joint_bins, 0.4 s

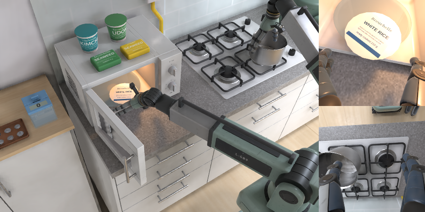R joints 8 109 192 0 -109 -98, 622 -253 1148, 0 0 -100, 0 100 0, 126, tips 0 -75 146, 12 74 147, -12 74 147. L joints 20 88 151 15 -45 73, 758 380 992, 70 6 -71, 14 -99 5, 126, tips 0 89 137, 12 -88 138, -12 -88 138. Torso joints 680. Camera -131 779 2041, 57 -35 -74, -53 -85 -1

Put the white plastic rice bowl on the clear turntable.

128 128 128 128 128 128 255 128 128 128 128 128 128 128 128 128 129 126 117 134 135 124 255 128 128 128 128 128 128 128 128 128 128
